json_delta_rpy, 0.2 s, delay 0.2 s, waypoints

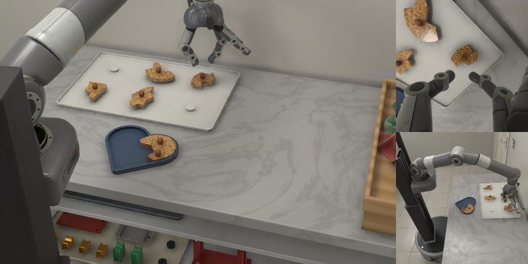R 726 -303 967, -1 1 -100, 45 -89 -1, 29, tips 0 -27 176, 30 125 157, 0 25 178, -30 125 157. Base. Camera -932 -507 1920, 80 11 -59, 12 -99 -2

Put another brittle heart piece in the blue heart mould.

{"arm": {"position": {"x": 6.4, "y": -3.1, "z": 1.8}, "rotation": {"roll": -0.7, "pitch": -0.9, "yaw": -0.5}, "grip": 0.18, "thumb": {"thumb_x": 0.0, "thumb_y": 0.3, "thumb_z": -0.1}, "index": {"index_x": 0.0, "index_y": -0.4, "index_z": 0.6}, "middle": {"middle_x": 0.0, "middle_y": -0.6, "middle_z": 0.0}, "ring": {"ring_x": 0.0, "ring_y": -0.6, "ring_z": -0.2}}, "base": {"forward": 0.8, "left": 0.0, "turn_left": 0.0}}
